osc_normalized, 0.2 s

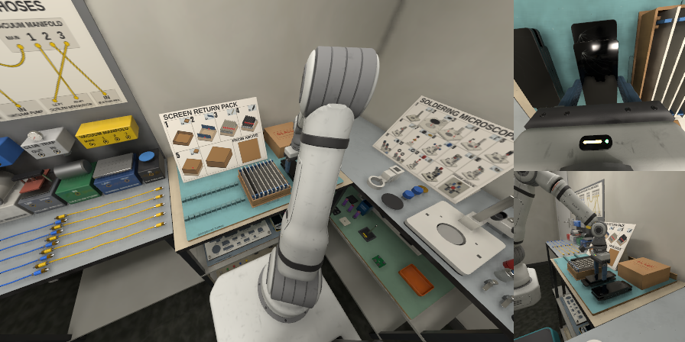R 445 -259 49, 0 0 -100, 0 100 0, 67. Base. Head -23 46. Camera -2 119 612, 64 -27 -72, -39 -92 0

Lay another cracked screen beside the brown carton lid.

[0.000, 0.000, 0.050, 0.000, 0.000, 0.000, -0.12, 0.000, 0.000, 0.000, 0.000, 0.000]
